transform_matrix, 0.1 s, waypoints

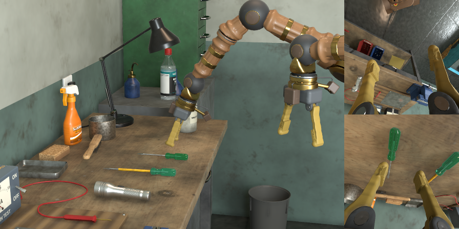R 406 -658 85, 24 -24 -94, 71 70 1, 54. L 426 -59 257, 0 0 -100, 0 100 0, 100. Camera 1391 859 661, -52 -81 -26, -84 54 0
right matrix: -0.660 0.711 0.244 0.406 0.670 0.704 -0.237 -0.658 -0.340 0.007 -0.940 0.085; gripper: 0.054
left matrix: -1.000 -0.002 -0.002 0.426 -0.002 1.000 0.002 -0.059 0.002 0.002 -1.000 0.257; gripper: 0.100

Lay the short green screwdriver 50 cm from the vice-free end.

right matrix: -0.663 0.711 0.235 0.378 0.670 0.703 -0.238 -0.665 -0.334 0.000 -0.942 0.070
left matrix: -1.000 -0.002 0.000 0.427 -0.002 1.000 0.001 -0.060 0.000 0.001 -1.000 0.257
